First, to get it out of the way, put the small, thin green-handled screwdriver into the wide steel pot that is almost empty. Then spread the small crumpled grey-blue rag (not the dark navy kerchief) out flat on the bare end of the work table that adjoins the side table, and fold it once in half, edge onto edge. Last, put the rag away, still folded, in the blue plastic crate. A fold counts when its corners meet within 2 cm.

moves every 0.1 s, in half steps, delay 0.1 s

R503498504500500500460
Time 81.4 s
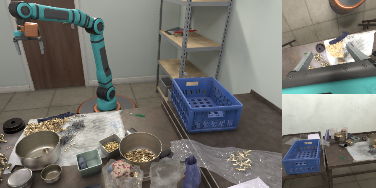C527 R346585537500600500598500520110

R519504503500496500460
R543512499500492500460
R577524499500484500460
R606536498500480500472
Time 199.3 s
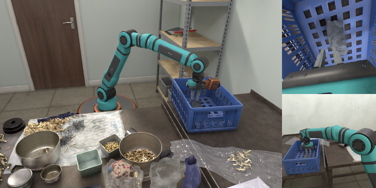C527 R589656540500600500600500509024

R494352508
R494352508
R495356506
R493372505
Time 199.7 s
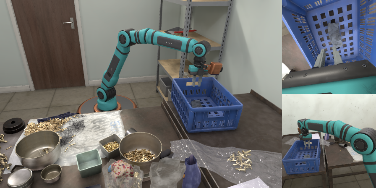C527 R588632541500600500600500509024

R494394504
R495430504
R496462503
hold
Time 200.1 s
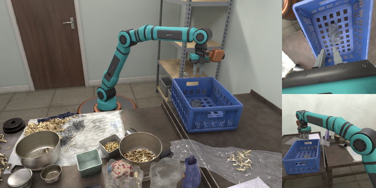C527 R588616542500600500600500509024

hold
hold
R503524499500512500483
R507554495501524498500
R514590489499540497500
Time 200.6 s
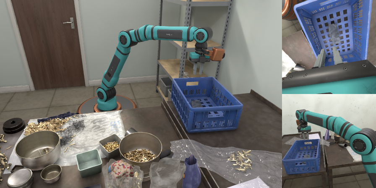C527 R588616542500600500600500508019

R519612485499550497500
R520624483499556497500
R523632482499558497500
R523634482499558497500
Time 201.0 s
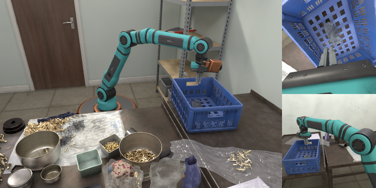C527 R591633539501600500599499483005

R522634484498558499500
R519624485498554499500
R515610488498548499500
R509592491499534497500
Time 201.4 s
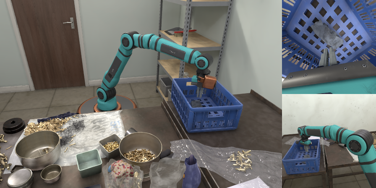C527 R595657536501600499586498449005

R505580496
R501570498
R500564500
R499560502
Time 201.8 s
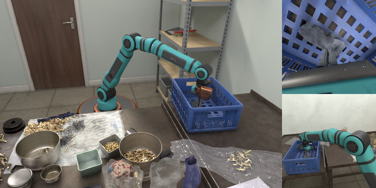C527 R596670535502600499580498440005

R499552502
R499534502
R497516501500500500497
hold
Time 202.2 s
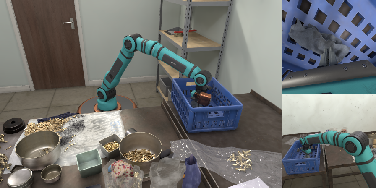C527 R596679535502600499580498440005

R497502501500500500505
hold
hold
hold
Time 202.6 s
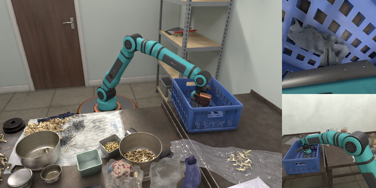C527 R596679535502600499580497440003

hold
R483502503
R470500502
R455500504
R453500503
R462500503
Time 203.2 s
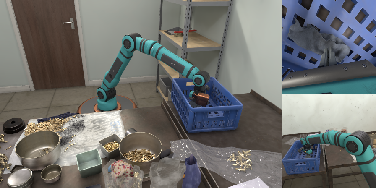C527 R592679535502600499580497440003

hold
hold
hold
hold
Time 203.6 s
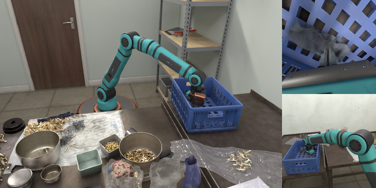C527 R589679536502600499580497440003

R525500481501500503540
R549500466503500504540
R549502466503500504540
R529500479501500503531
hold
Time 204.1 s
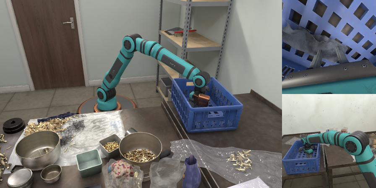C527 R595679531500600500580500440061

hold
hold
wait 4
R499480502
R499460502
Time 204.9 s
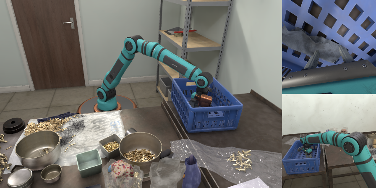C527 R596679531500600500580500440064

R499440502
R496428503
R496416507
R495406511
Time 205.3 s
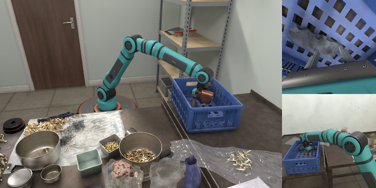C527 R596671531500600500580500440064

R493388519
R490378524500498500500
R486370531500494500500
R484370537500490500500
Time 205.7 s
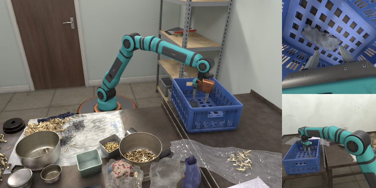C527 R595654533500600499580500440064

R480368539500486500500
R480370539500486500500
R480372539502486501500
R480376539502486501500
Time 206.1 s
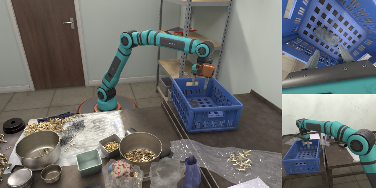C527 R592633539500600499584499446064

R482390536502488501500
R485408530500490500500
R487438520
R492466512
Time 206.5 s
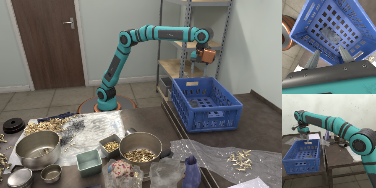C527 R590614545500600500588500452064

hold
hold
hold
R504520497499516502460
R511548492497534505460
